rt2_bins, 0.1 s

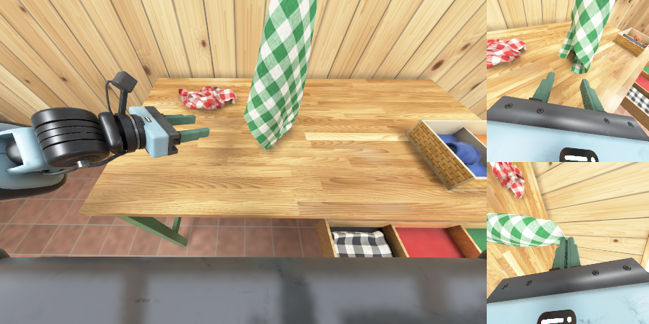R 607 -107 1294, 86 2 -51, 51 2 86, 2. L 495 111 981, 60 -68 -43, -75 -66 0, 50. Base. Head 0 55. Camera 203 0 1248, 57 0 -82, 0 -100 0

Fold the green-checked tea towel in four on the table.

0 128 128 128 128 128 128 255 128 128 128 128 128 128 139 128 128 128 128 128
